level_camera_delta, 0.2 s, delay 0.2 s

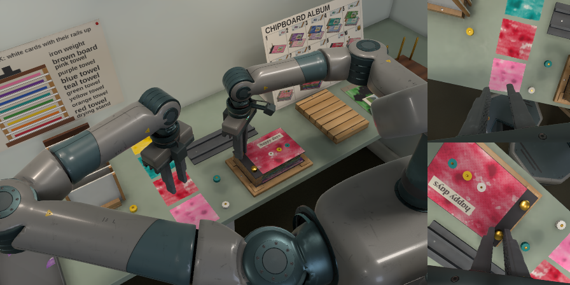R 21 892 785, 0 100 -1, -48 -1 -88, 17. L -150 799 607, 0 100 0, 62 0 79, 32. Camera 966, -5 73 68, 100 7 0

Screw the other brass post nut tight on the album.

R500500500500615500493 L500500500500500500500
